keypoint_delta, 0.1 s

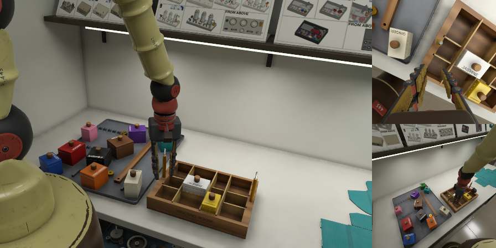R -36 554 772, 1 100 0, 98 -2 21, 34. Base. Camera 1545, 3 45 89, 100 -6 0

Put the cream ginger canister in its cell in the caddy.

R453502511497500499497501499 B500500500
